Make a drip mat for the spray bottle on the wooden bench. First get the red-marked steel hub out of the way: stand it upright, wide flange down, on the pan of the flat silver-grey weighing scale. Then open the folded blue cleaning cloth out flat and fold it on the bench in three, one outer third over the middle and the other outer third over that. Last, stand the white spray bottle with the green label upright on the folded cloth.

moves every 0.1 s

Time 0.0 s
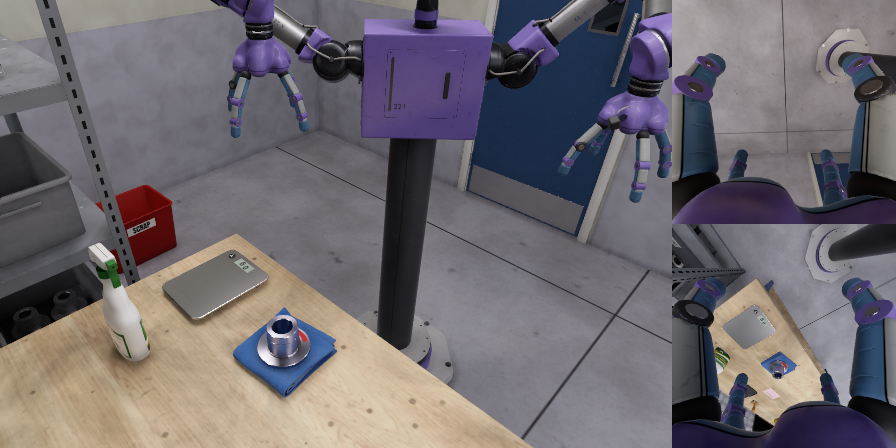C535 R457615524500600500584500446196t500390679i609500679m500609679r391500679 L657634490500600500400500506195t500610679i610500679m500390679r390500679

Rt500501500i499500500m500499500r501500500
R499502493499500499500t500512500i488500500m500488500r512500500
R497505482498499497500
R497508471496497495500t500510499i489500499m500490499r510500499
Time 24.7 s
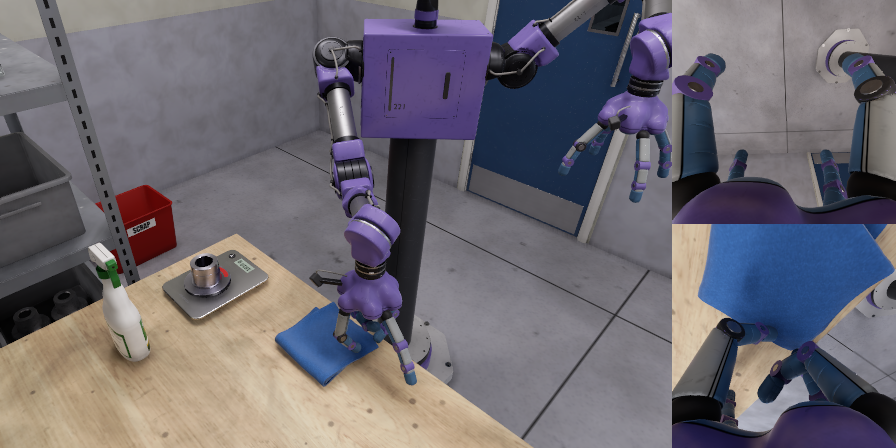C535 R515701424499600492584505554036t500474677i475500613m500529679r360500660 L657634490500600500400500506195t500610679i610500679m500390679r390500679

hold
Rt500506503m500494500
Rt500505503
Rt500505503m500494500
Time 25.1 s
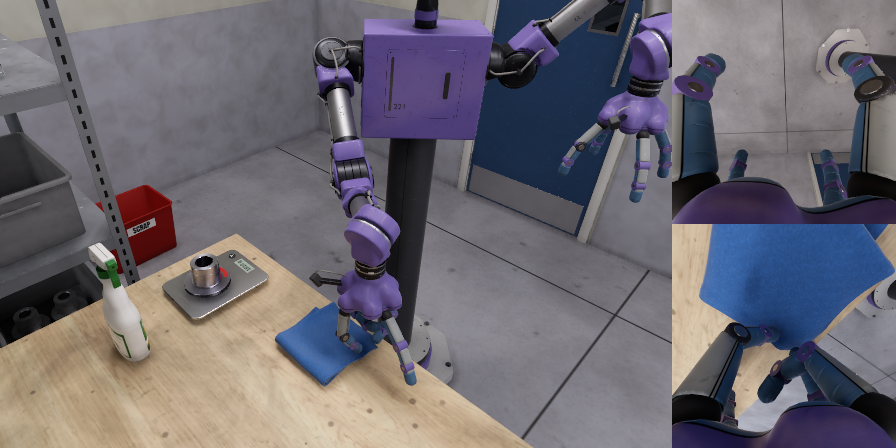C535 R515701424499600491584505554027t500478680i475500613m500525680r360500660 L657634490500600500400500506195t500610679i610500679m500390679r390500679

Rt500510499m500494500
Rt500513496m500493499
Rt500515494m500492498
Rt500516492m500491497
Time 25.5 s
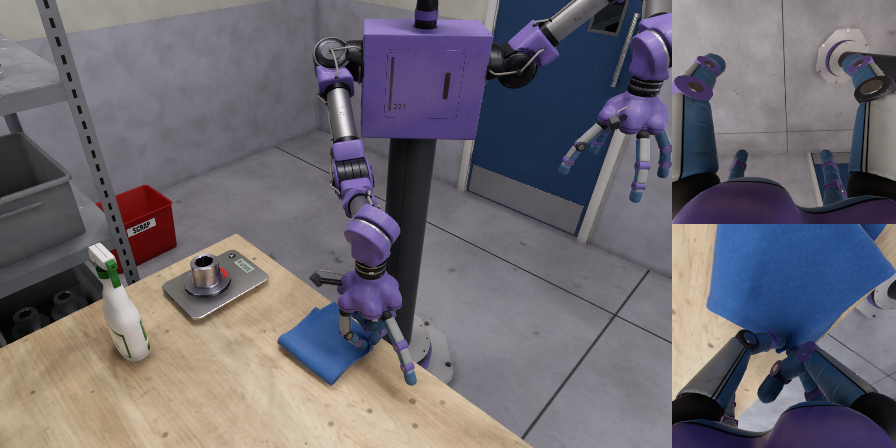C535 R515701424499600491584505554005t500493676i475500613m500518679r360500660 L657634490500600500400500506195t500610679i610500679m500390679r390500679

Rm500491496
Rm500490496
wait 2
R498486498t500507496m500489495
R495471496499500499500
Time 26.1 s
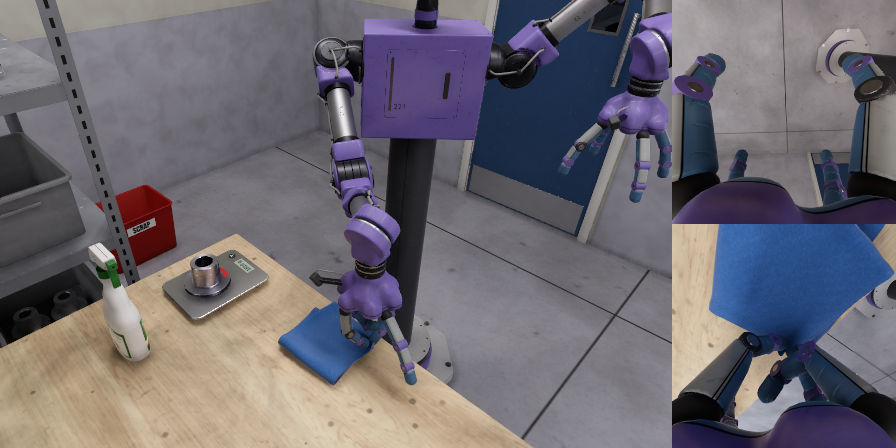C535 R515699423499600491584505554002t500495676i475500613m500517679r360500660 L657634490500600500400500506195t500610679i610500679m500390679r390500679

R490461492498500499500
R486460490497500499500m500489494
R482460484497500499500
R478464481497500500500
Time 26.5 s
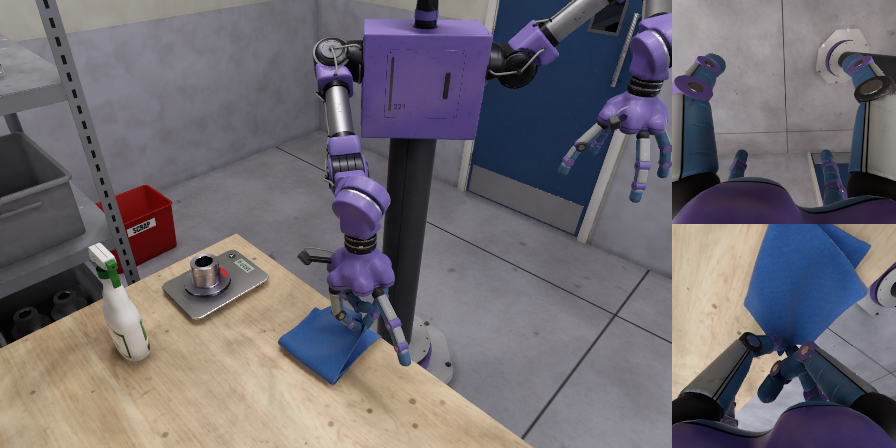C535 R509682419501599487584506554002t500495676i475500613m500517679r360500660 L657634490500600500400500506195t500610679i610500679m500390679r390500679

R473470477500500500500
R470476474
R467483471500500501500
R466491470497500501500
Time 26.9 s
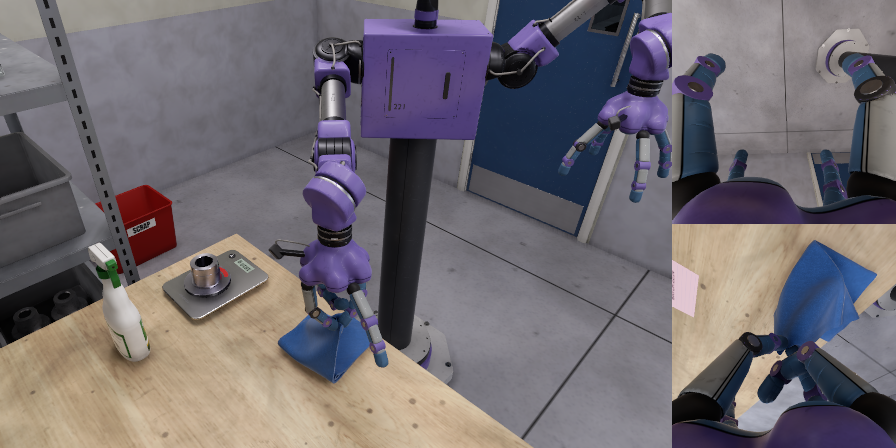C535 R496672408500599488584506554002t500495676i475500613m500517679r360500660 L657634490500600500400500506195t500610679i610500679m500390679r390500679

R465499470493499501500
R464506471489499502500
R466515472486499503500
R469522474485499503500
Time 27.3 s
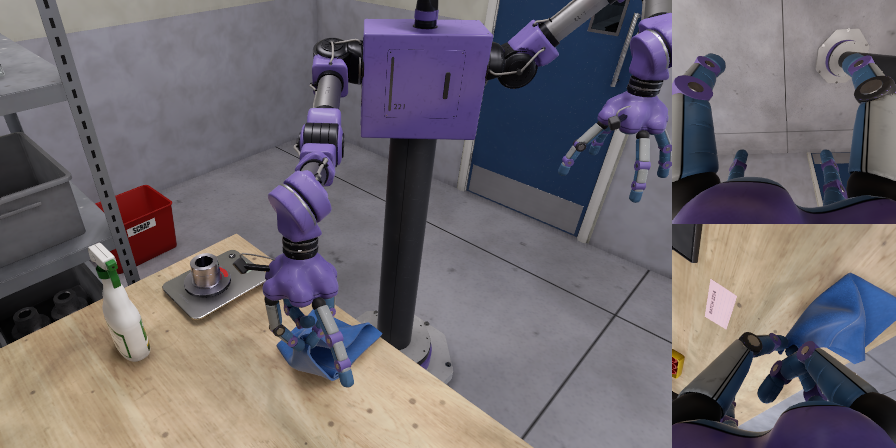C535 R481674396498597476583515554002t500495676i475500613m500516679r360500660 L657634490500600500400500506195t500610679i610500679m500390679r390500679

R471530477486498503500
R475535479487498503500
R480538483488498503500
R485538487488498503500
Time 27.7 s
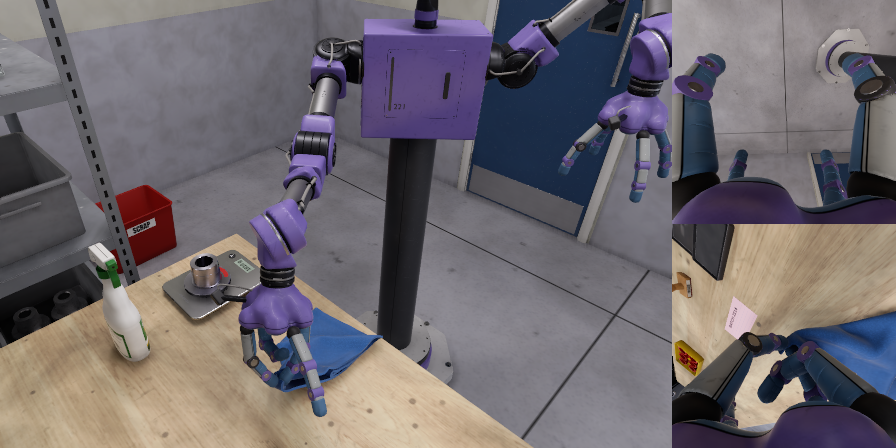C535 R470687387496592460581527553002t500495676i475500613m500516679r360500660 L657634490500600500400500506195t500610679i610500679m500390679r390500679

R490535492490499503500
R493530496491499503500
R496526498492498503500
R498523499494498502500
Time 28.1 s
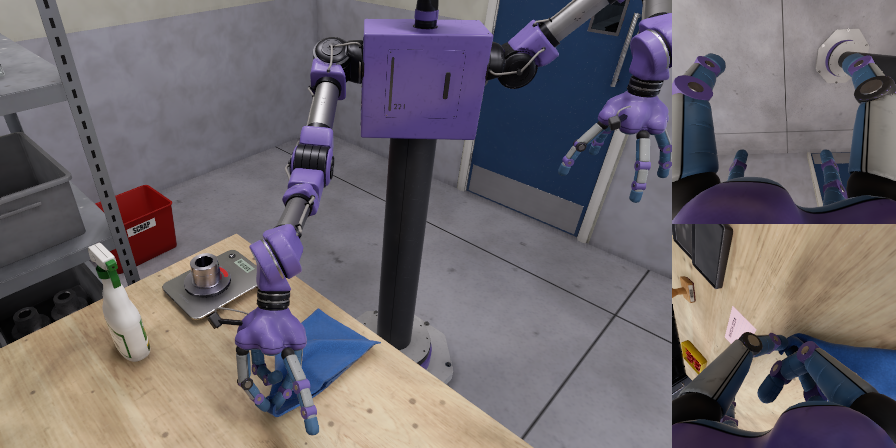C535 R467700384493586449578536551002t500494676i475500613m500516679r360500660 L657634490500600500400500506195t500610679i610500679m500390679r390500679

R499513499496499501500
R500505500
R500502500
hold
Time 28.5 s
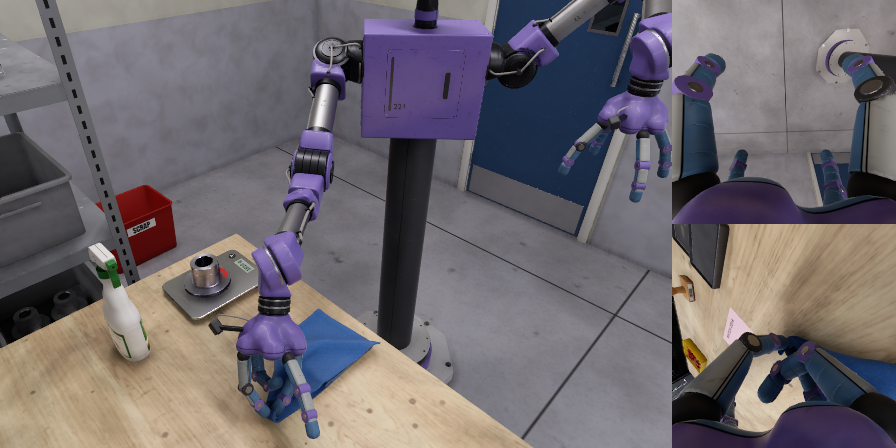C535 R466703384493584446577539550002t500494676i475500613m500516679r360500660 L657634490500600500400500506195t500610679i610500679m500390679r390500679

hold
Rt500490502m500506500
hold
Rt500490502
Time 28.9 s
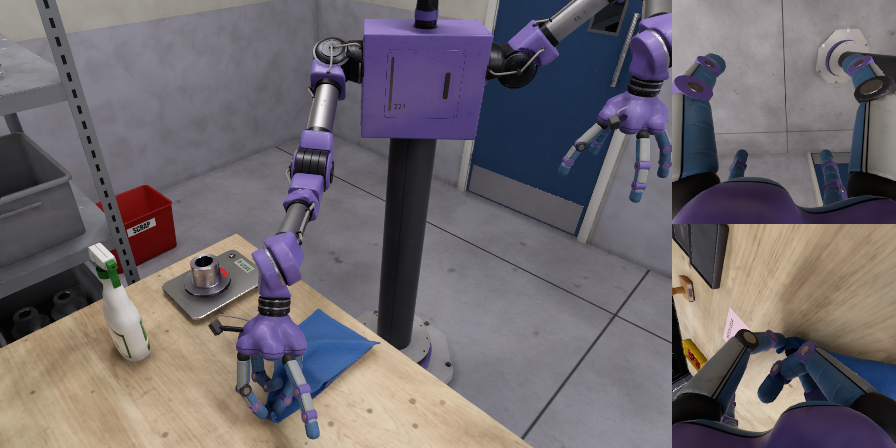C535 R466703384493584446577539550011t500487678i475500613m499517678r360500660 L657634490500600500400500506195t500610679i610500679m500390679r390500679

Rt500490502m501506500
Rt500490501
Rt500490501m501506501
Rt500491500m501508502
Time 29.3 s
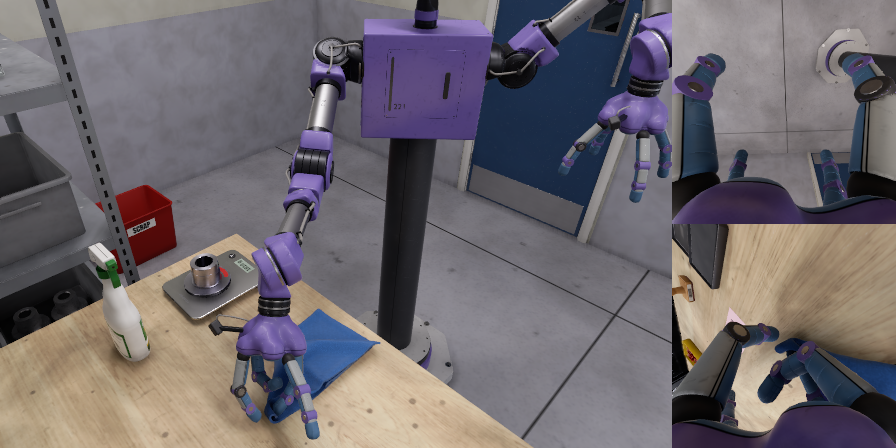C535 R466703384493584446577539550026t500475679i475500613m499520676r360500660 L657634490500600500400500506195t500610679i610500679m500390679r390500679

Rt500496499m501509502
Rt500501498m501509502
Rt500503497
Rt500502498
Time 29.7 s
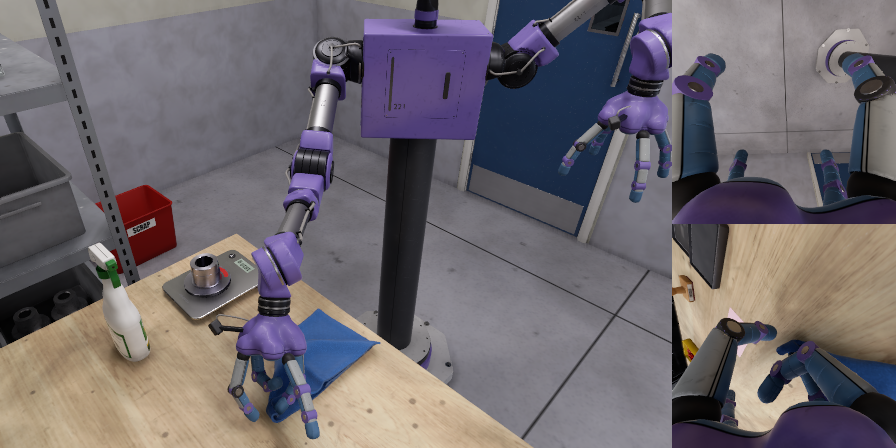C535 R466703384493584446577539550032t500473677i475500613m499525676r360500660 L657634490500600500400500506195t500610679i610500679m500390679r390500679

hold
R500499500
R500487500502501500500
R501474500504503499500
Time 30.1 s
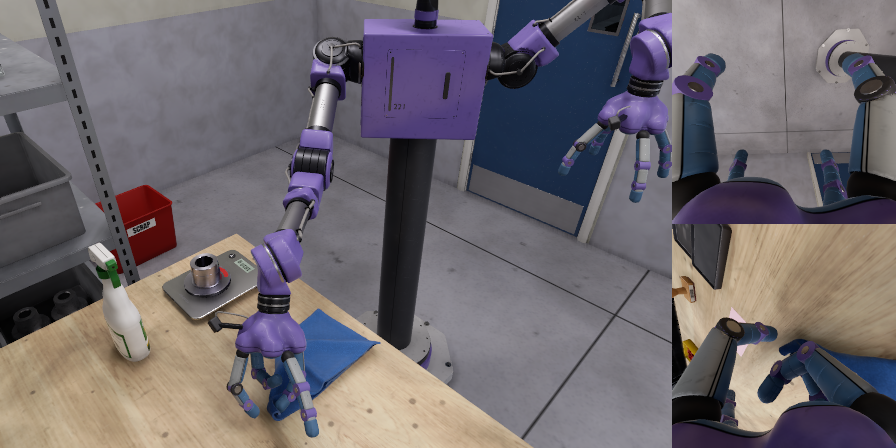C535 R466699384493585448578537550035t500474676i475500613m500529678r360500660 L657634490500600500400500506195t500610679i610500679m500390679r390500679

R507471503506507496500
R511480508508512494500
R514490510508514492500
R515495511507515492500
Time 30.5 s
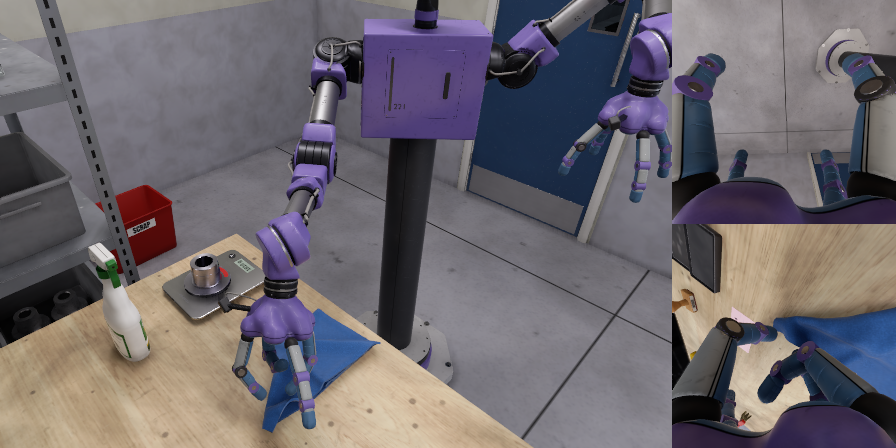C535 R471692387493590458589525538037t500474676i475500613m500530678r360500660 L657634490500600500400500506195t500610679i610500679m500390679r390500679

R515498512507515492500
R516497511507516492500
R515498511508516492500
R515498512507515493500
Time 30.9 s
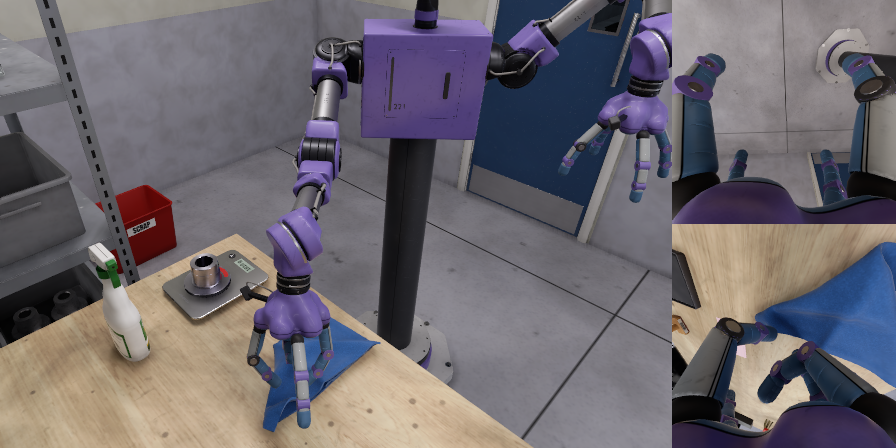C535 R478691393495595468598511518037t500474676i475500613m500530678r360500660 L657634490500600500400500506195t500610679i610500679m500390679r390500679

R516498513507515493500
R517498513507516494500
R517498513506517494500
R517498513506517495500
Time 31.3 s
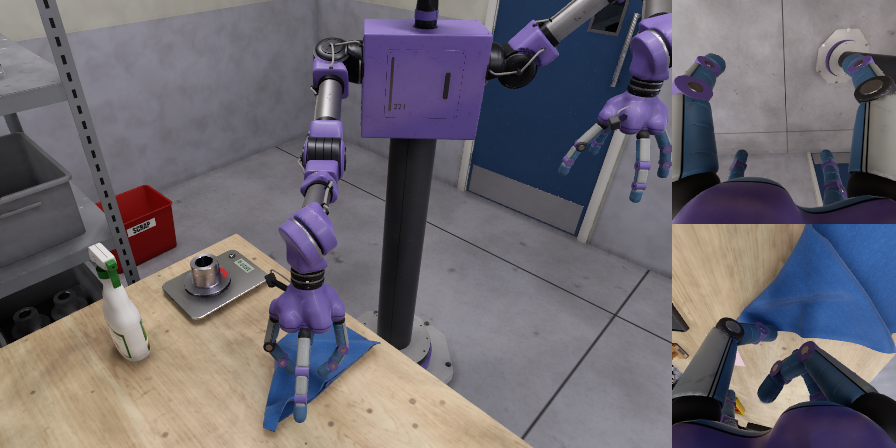C535 R485690398497597477600501494037t500474676i475500613m500530678r360500660 L657634490500600500400500506195t500610679i610500679m500390679r390500679

R517498513506517495500
R518498513506517496500
R518498515506517496500
R518498515505517496500
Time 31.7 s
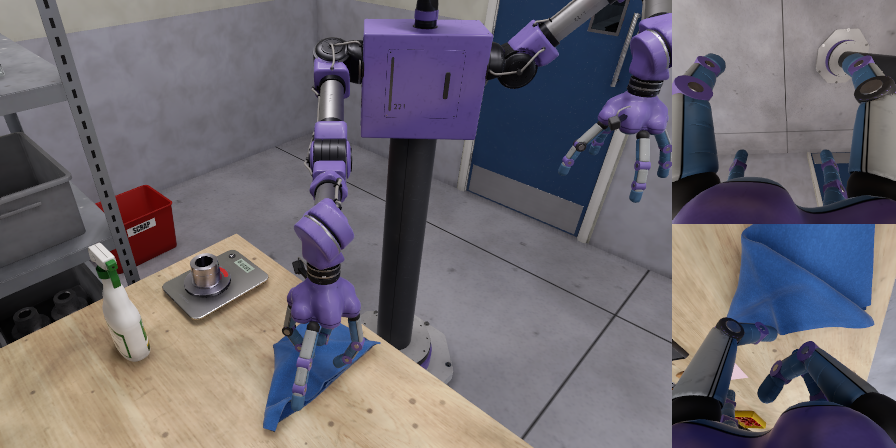C535 R493689404498599485595497468037t500474676i475500613m500530678r360500660 L657634490500600500400500506195t500610679i610500679m500390679r390500679

R518498514504517496500
R518499515504517496500
R519498515503518497500
R519499516502518497500
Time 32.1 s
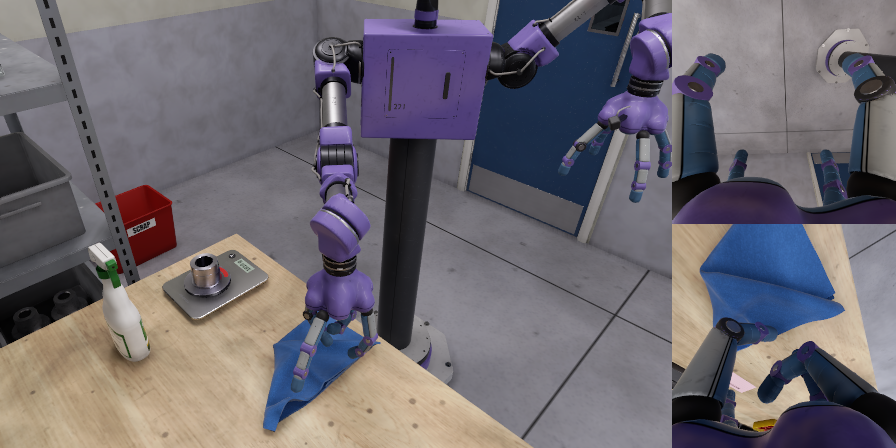C535 R501688411500599489583494444037t500474676i475500613m500530678r360500660 L657634490500600500400500506195t500610679i610500679m500390679r390500679

R519499516501518497500
R519499516501518497500
R520499515501518498500
R518499514501517498500
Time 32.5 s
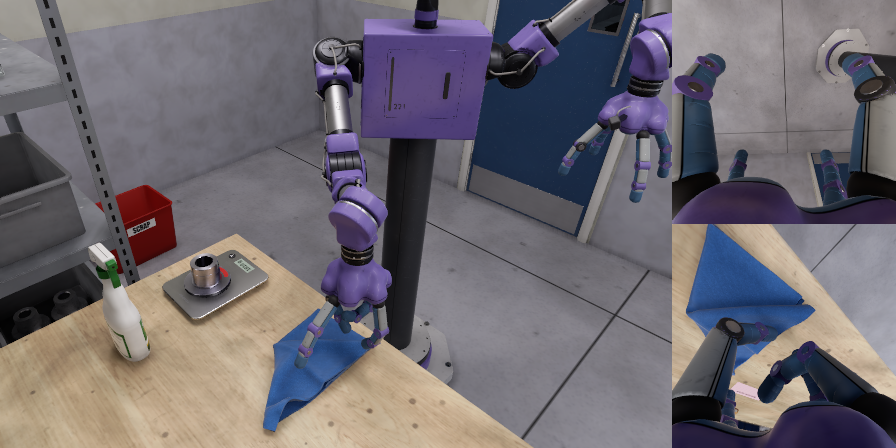C535 R510688417500599489564491424037t500474676i475500613m500530678r360500660 L657634490500600500400500506195t500610679i610500679m500390679r390500679

R514499511501513498500
R509499508501508498500
R505500504501504499500
hold
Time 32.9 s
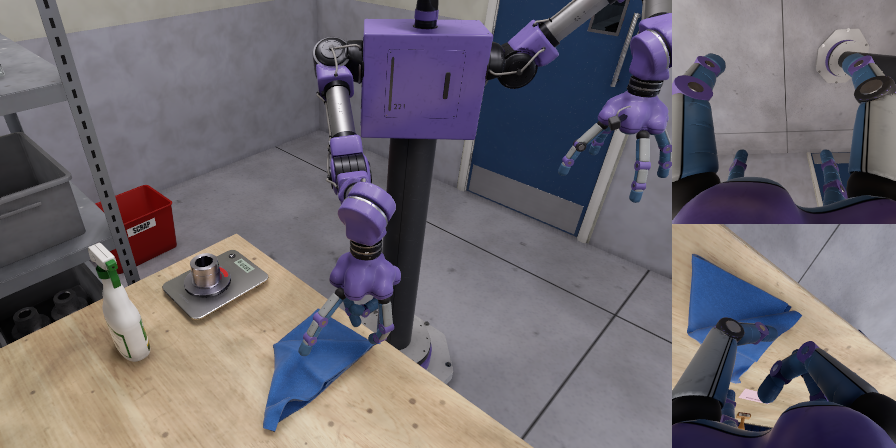C535 R513688420501599489555490417037t500474676i475500613m500530678r360500660 L657634490500600500400500506195t500610679i610500679m500390679r390500679

hold
hold
R505509501502497503500
R509519502504494505500
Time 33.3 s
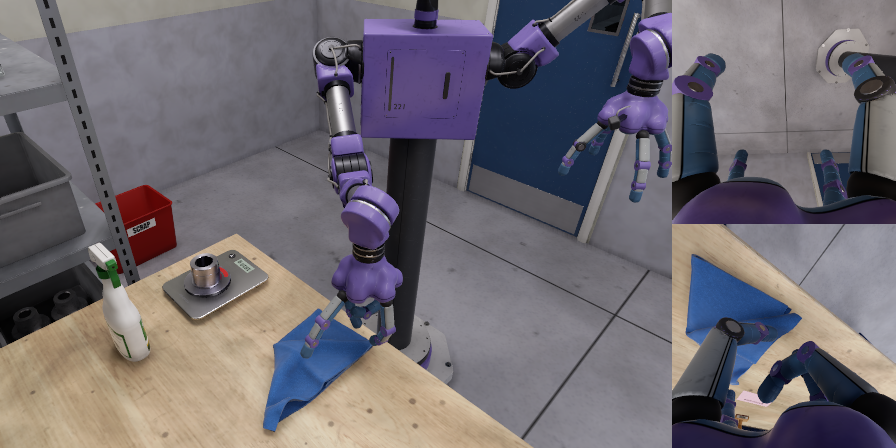C535 R514690421499600492558494419037t500474676i475500613m500530678r360500660 L657634490500600500400500506195t500610679i610500679m500390679r390500679

R510525502505494505500
R508524501503495504500
R505521500
R502516500
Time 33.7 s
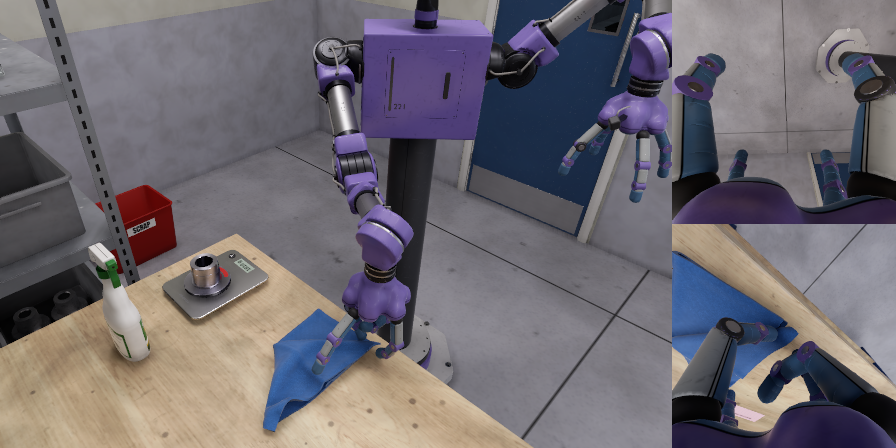C535 R517700421495600496563500422037t500474676i475500613m500530678r360500660 L657634490500600500400500506195t500610679i610500679m500390679r390500679

R499509500500500500500
hold
R500500500
hold
Rt500506503m500494500
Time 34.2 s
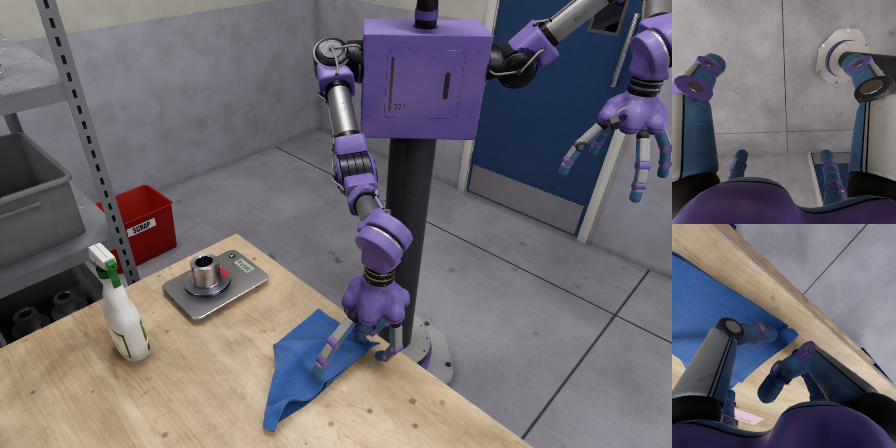C535 R517701421494600496563500422037t500474676i475500613m500530678r360500660 L657634490500600500400500506195t500610679i610500679m500390679r390500679

Rt500505503
Rt500505503m500494500
Rt500509500m500494500
Rt500511497m500494500
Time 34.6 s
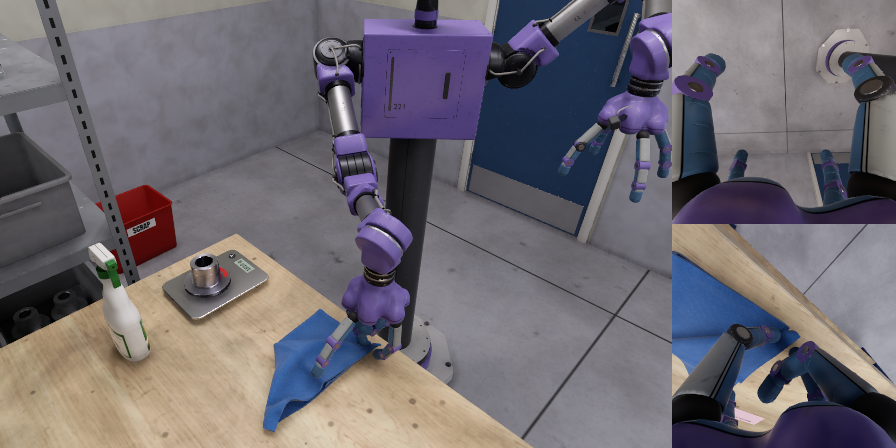C535 R517701421494600496563500422023t500481680i475500613m500523679r360500660 L657634490500600500400500506195t500610679i610500679m500390679r390500679

Rt500514495m500494500
Rt500515493m500493499
Rt500513494m500492497
Rm500491496
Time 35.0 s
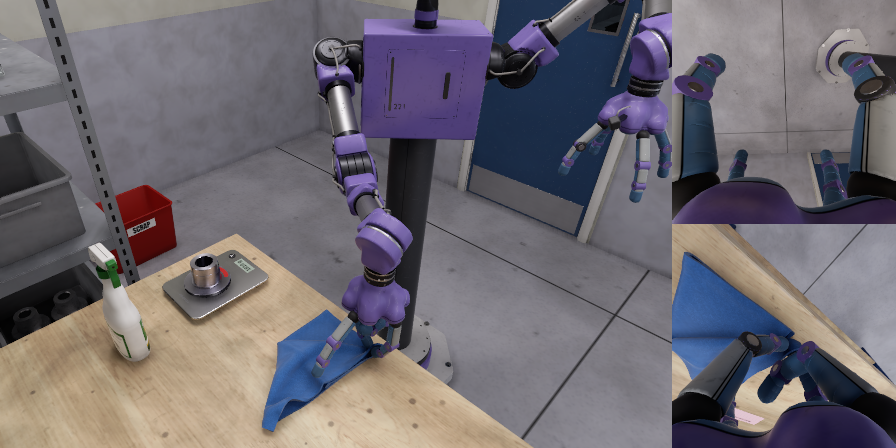C535 R517701421494600496563500422002t500496674i475500613m500517679r360500660 L657634490500600500400500506195t500610679i610500679m500390679r390500679

Rm500490496
Rt500505497
hold
Rm500489495
hold
Rm500489494
Rt500506496m500488494
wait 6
R500498500
R496487501497499498500
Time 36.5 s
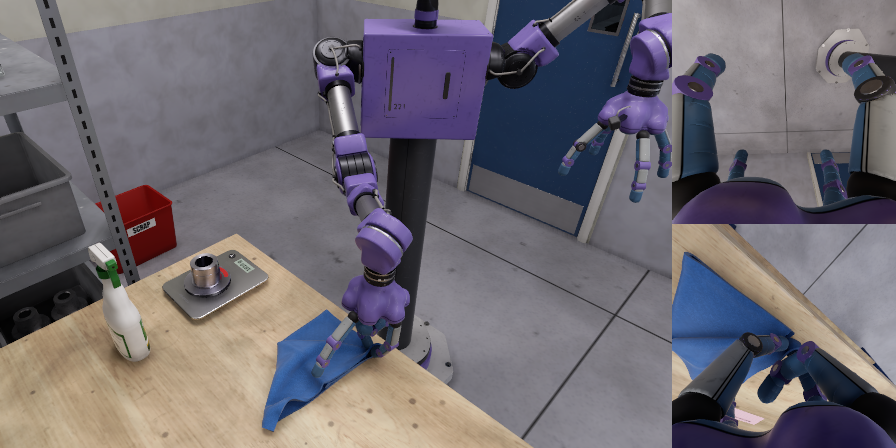C535 R517701421495600496563500422001t500496675i475500613m500516679r360500660 L657634490500600500400500506195t500610679i610500679m500390679r390500679

R492473502495499497500
R487462503493498497500
R484457502492498498500
R479459504490497502500
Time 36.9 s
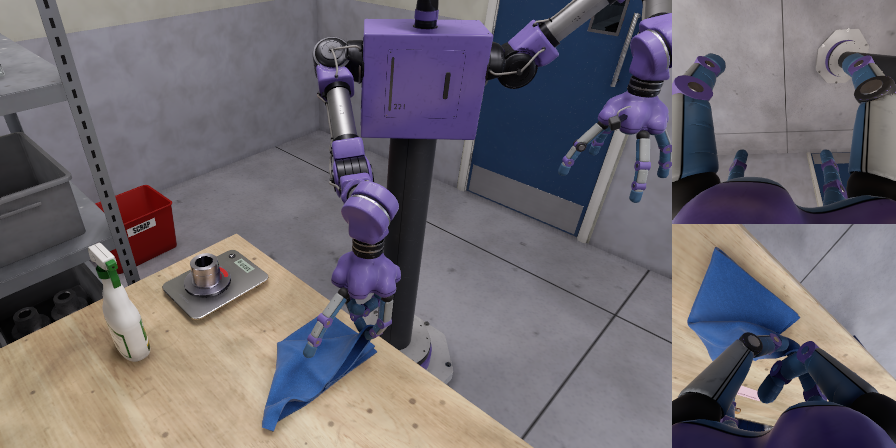C535 R512687422498599485564489424001t500496675i475500613m500516679r360500660 L657634490500600500400500506195t500610679i610500679m500390679r390500679

R473461504489496507500
R469465505489496510500
R465468505490496509500
R460474505491495505500
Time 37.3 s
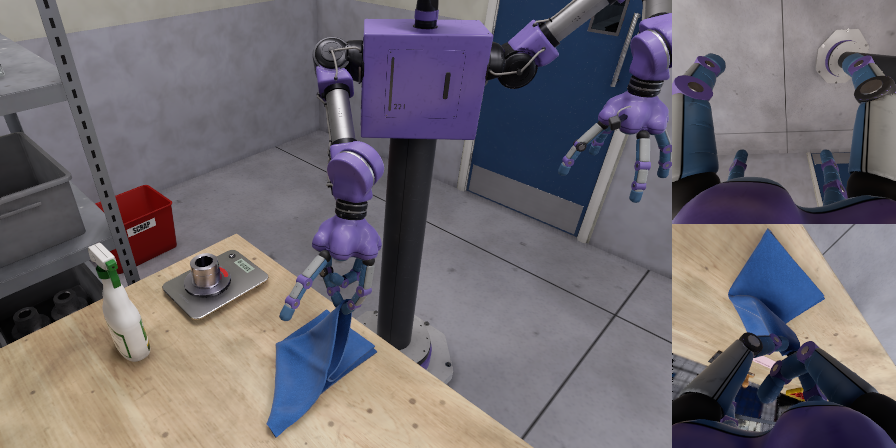C535 R499671424489594469570485430001t500496675i475500613m500516680r360500660 L657634490500600500400500506195t500610679i610500679m500390679r390500679

R456479505492494501500
R454484505493493499500
R454486505494492498500
R453491504497492500500
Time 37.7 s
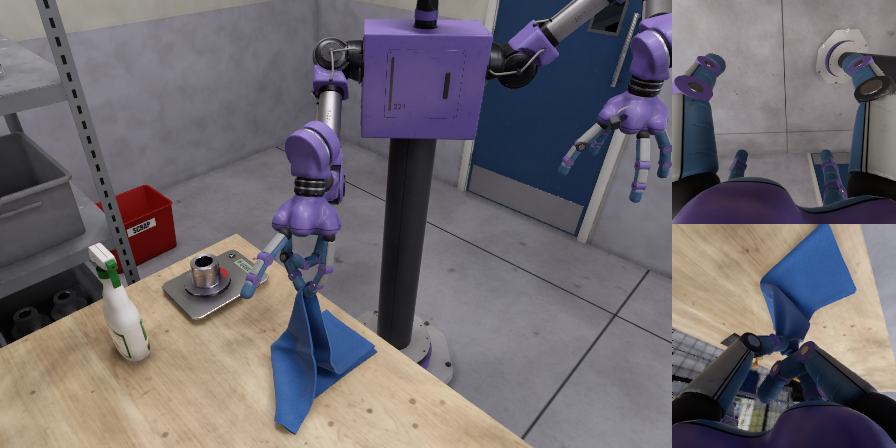C535 R480663426493590457577478440001t500496675i475500613m500516680r360500660 L657634490500600500400500506195t500610679i610500679m500390679r390500679

R452497504501492503500
R452501504504491506500
R452503504505491507500
R453508503506492506500
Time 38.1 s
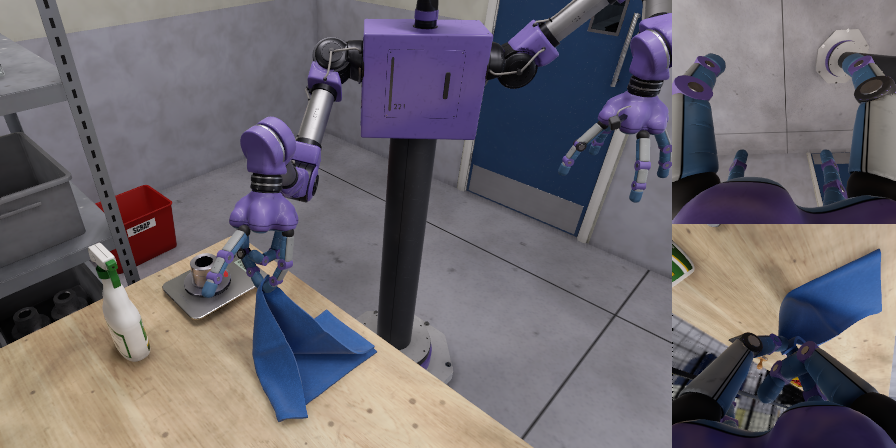C535 R459663428492591460586486450001t500496675i475500613m500516680r360500660 L657634490500600500400500506195t500610679i610500679m500390679r390500679

R455513502508492504500
R456518502510492503500
R457521502510492503500
R460526502510493502500
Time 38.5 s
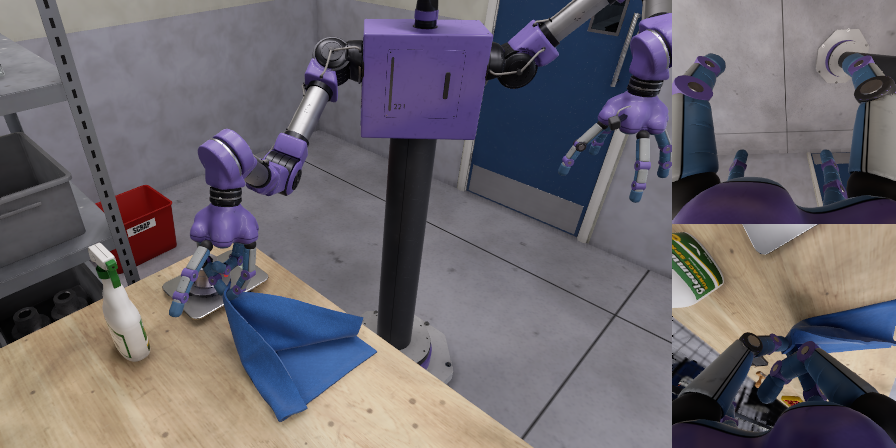C535 R440670429492596472592496460001t500496675i475500613m499516680r360500660 L657634490500600500400500506195t500610679i610500679m500390679r390500679

R464531502510494500500
R468534501510494499500
R472536501509495499500
R479534500507496500500
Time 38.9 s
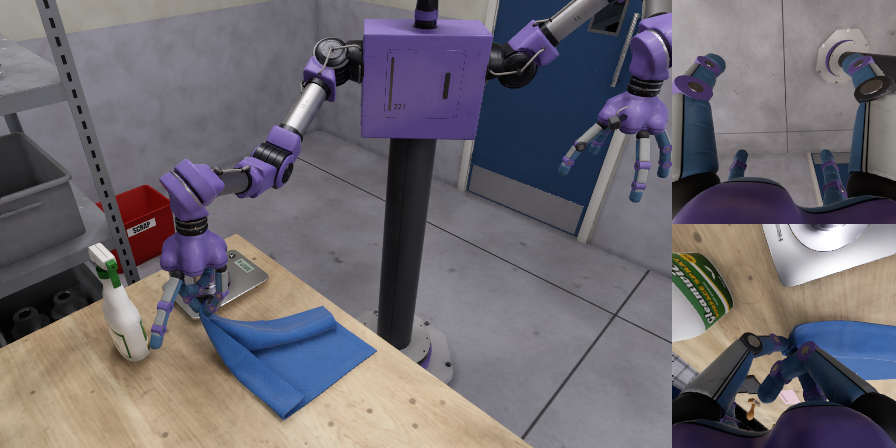C535 R426685431496599487595500468001t500496675i475500613m499516680r360500660 L657634490500600500400500506195t500610679i610500679m500390679r390500679

R485531500504498501500
R491528500501499501500
R494525501500499501500
R496523500
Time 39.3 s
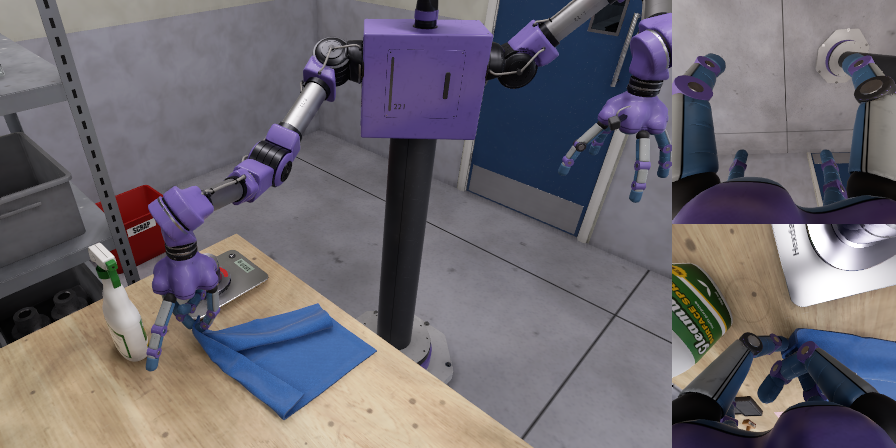C535 R421697431496600491596501471001t500496675i475500613m499516680r360500660 L657634490500600500400500506195t500610679i610500679m500390679r390500679

R497521500499499501500
R498513500
R499504500
hold
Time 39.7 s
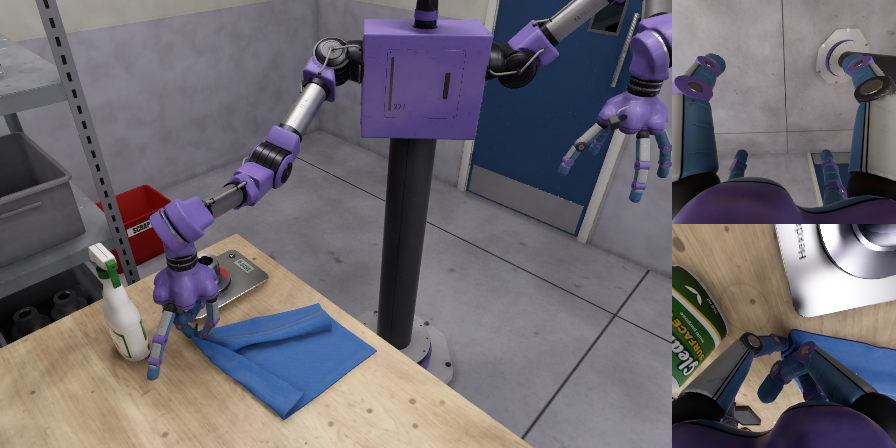C535 R420702431496599491596502472001t500496675i475500613m499516680r360500660 L657634490500600500400500506195t500610679i610500679m500390679r390500679

hold
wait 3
Rt500493502m501506500
Rt500490502
Rt500490502
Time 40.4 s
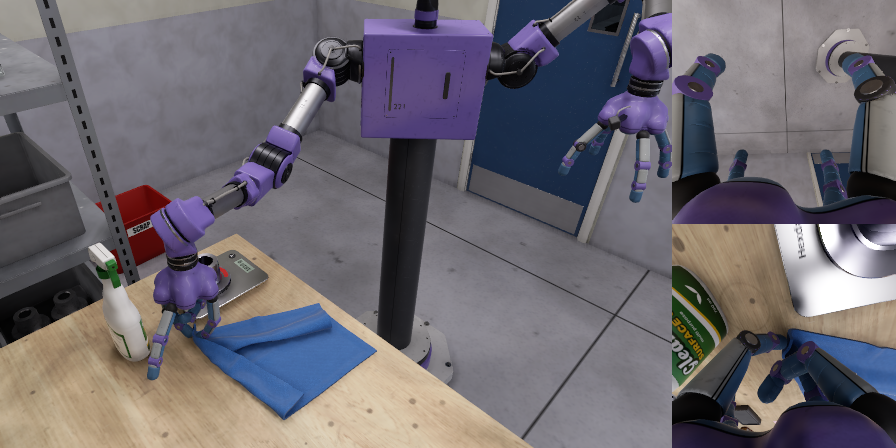C535 R420702431495599490596502472009t500490676i475500613m500519679r360500660 L657634490500600500400500506195t500610679i610500679m500390679r390500679

Rt500490502m500506500
Rt500490502
Rt500492501
Rt500497499
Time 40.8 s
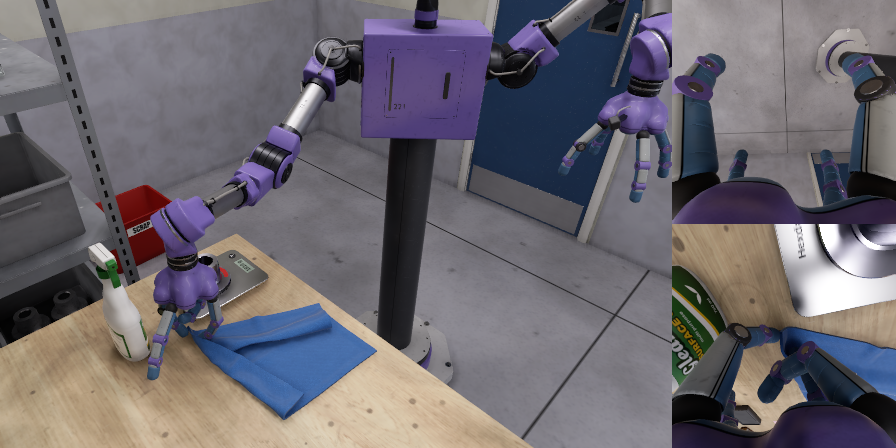C535 R420702431495599490596502472027t500478679i475500613m500525679r360500660 L657634490500600500400500506195t500610679i610500679m500390679r390500679

Rt500501498
hold
hold
R503486500
R507474501500501500500
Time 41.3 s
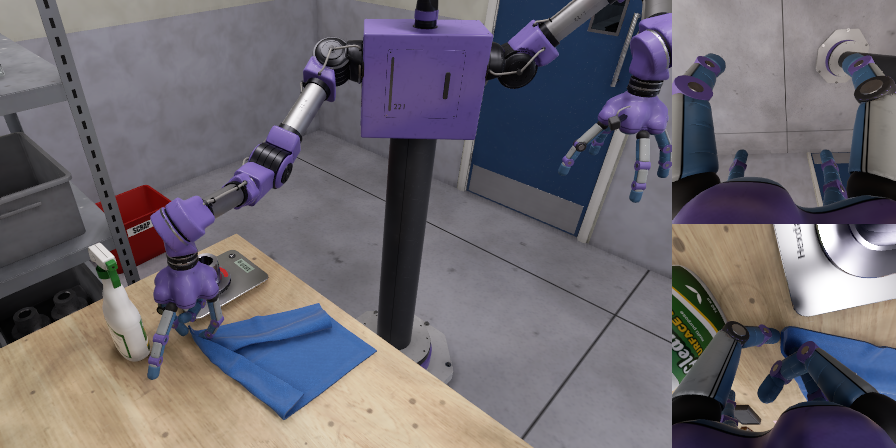C535 R421700431496599490596502472027t500479677i475500613m500525679r360500660 L657634490500600500400500506195t500610679i610500679m500390679r390500679

R516472504498506499500
R525481508497512498500t500499500
R530490511496516498500
R532496512496517498500
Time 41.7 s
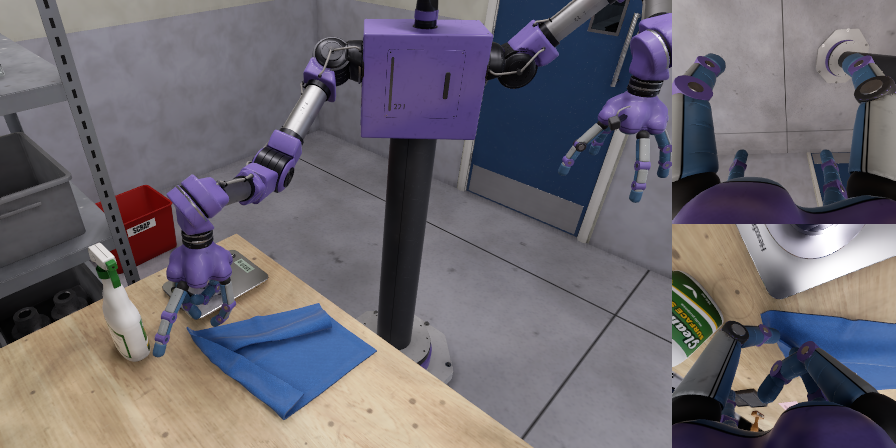C535 R430691434495599486591499458027t500478677i475500613m500525679r360500660 L657634490500600500400500506195t500610679i610500679m500390679r390500679

R532499513496517497500
R531499512496517496500
R531499512496517495500
R531499512496516493500
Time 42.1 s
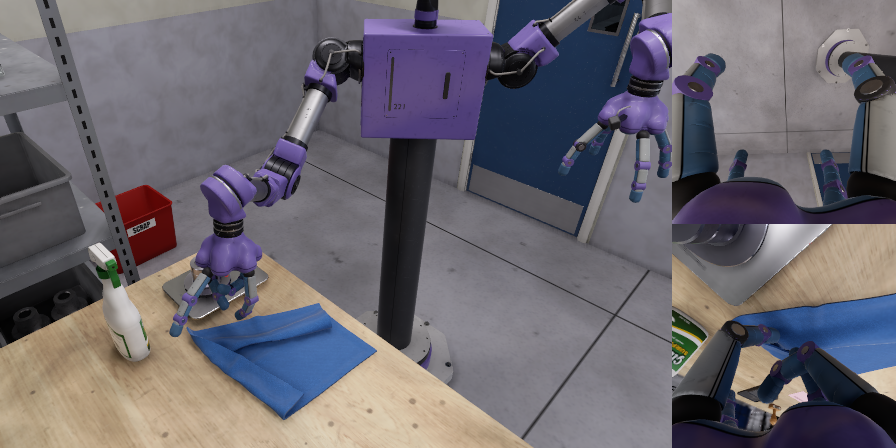C535 R443690439495598480577491437027t500478677i475500613m500525679r360500660 L657634490500600500400500506195t500610679i610500679m500390679r390500679

R529499512497516491500
R528499511497516490500
R528499511497515490500
R528499511497514490500
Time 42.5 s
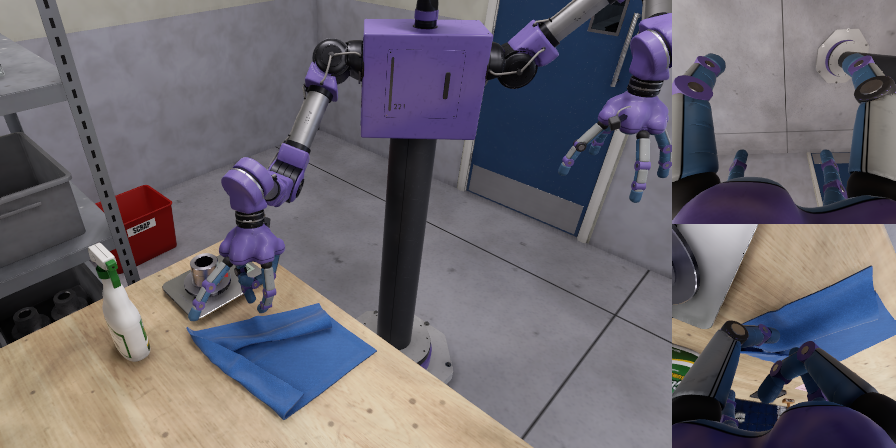C535 R456690443501597474558478422027t500478677i475500613m500525679r360500660 L657634490500600500400500506195t500610679i610500679m500390679r390500679

R529499512497515489500
R531500512497515489500
R532499512498515490500
R532499512498515490500
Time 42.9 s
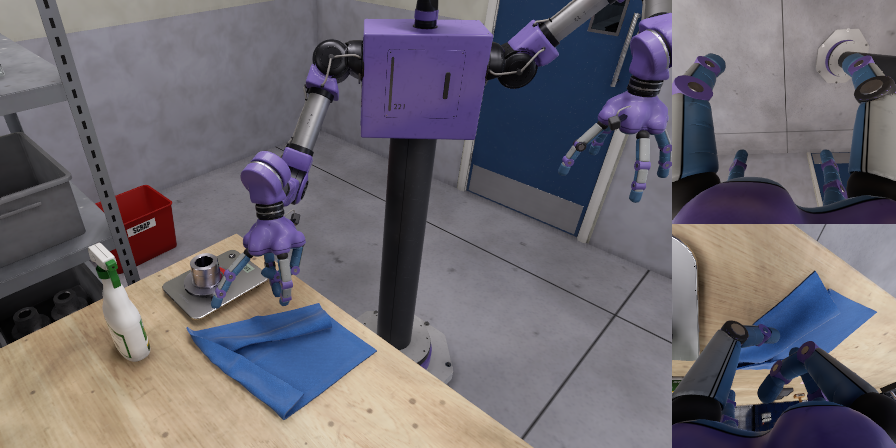C535 R469689448508594468536467413027t500478677i475500613m500525679r360500660 L657634490500600500400500506195t500610679i610500679m500390679r390500679

R532498513498515490500
R531499513499514490500
R526499510499512492500
R519500507499508495500
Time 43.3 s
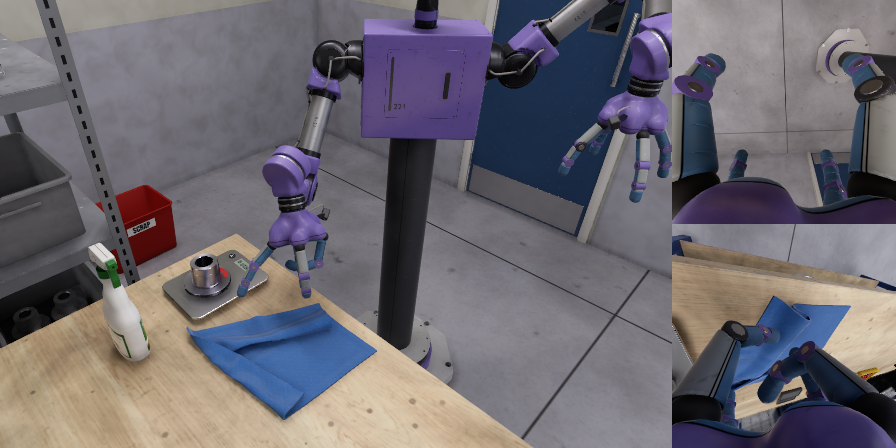C535 R482688453513592463512461409027t500478677i475500613m500525679r360500660 L657634490500600500400500506195t500610679i610500679m500390679r390500679

R510500504500504497500
hold
hold
hold
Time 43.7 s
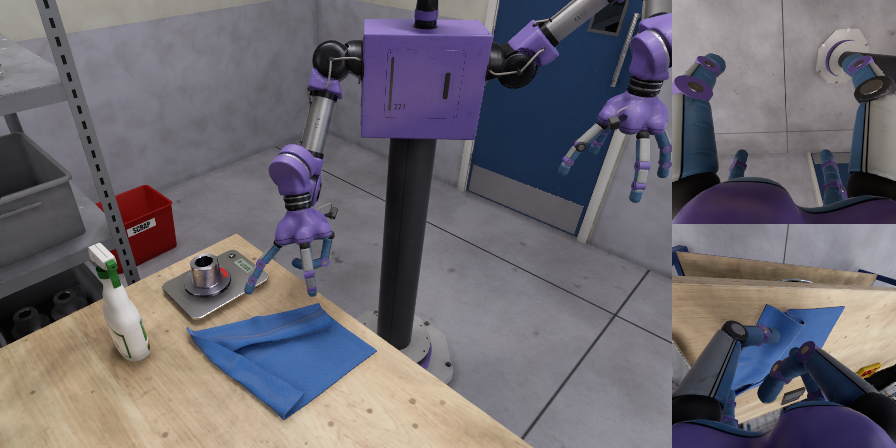C535 R485688454514591462507461408027t500478677i475500613m500525679r360500660 L657634490500600500400500506195t500610679i610500679m500390679r390500679

Rt500493500m500506500
hold
Rm500506500
hold
